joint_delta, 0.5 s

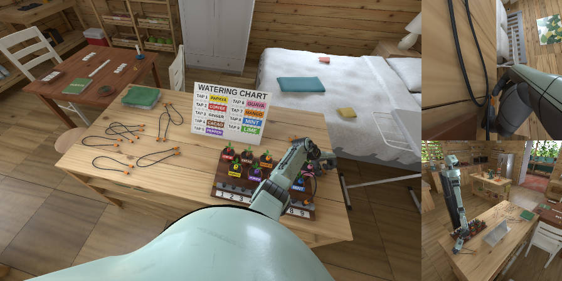R joints 26 38 48 -50 -60 19, 640 -458 828, -41 -49 -77, 73 -68 4, 14, tips 23 33 129, 23 80 130, 8 52 89, -13 48 80. Torso joints 655. Base. Camera 103 18 1628, 59 15 -79, 25 -97 0

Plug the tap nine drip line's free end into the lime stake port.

R499497504497499501493t500505500i501495501m500500500r500500500 B500500500
